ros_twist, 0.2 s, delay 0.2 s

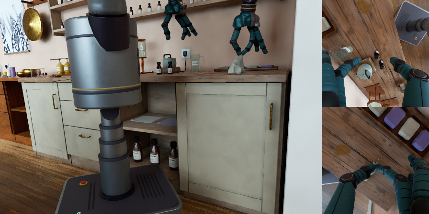R 853 74 1037, 6 31 -95, 99 -13 2, 0, tips 0 -15 233, 37 124 232, 0 11 234, -37 139 227. L 519 379 1171, 1 1 -100, -94 -34 -1, 104, tips 0 68 232, 37 -160 210, 0 -65 234, -37 -164 207. Camera -14 -1203 992, 24 95 -20, 97 -25 -5

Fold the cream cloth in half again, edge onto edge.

right_twist: {linear: {x: 0.065, y: 0.021, z: -0.076}, angular: {x: -0.16, y: -0.01, z: -0.08}}
right_gripper: {position: 0.001}
right_thumb: {thumb_x: 0.000, thumb_y: 0.000, thumb_z: 0.000}
right_index: {index_x: 0.000, index_y: 0.000, index_z: 0.000}
right_middle: {middle_x: 0.000, middle_y: 0.000, middle_z: 0.000}
right_ring: {ring_x: 0.000, ring_y: 0.000, ring_z: 0.000}
left_twist: {linear: {x: -0.001, y: 0.001, z: 0.000}, angular: {x: 0.00, y: 0.00, z: 0.00}}
left_gripper: {position: 0.105}
left_thumb: {thumb_x: 0.000, thumb_y: 0.000, thumb_z: 0.000}
left_index: {index_x: 0.000, index_y: 0.000, index_z: 0.000}
left_middle: {middle_x: 0.000, middle_y: 0.000, middle_z: 0.000}
left_ring: {ring_x: 0.000, ring_y: 0.000, ring_z: 0.000}
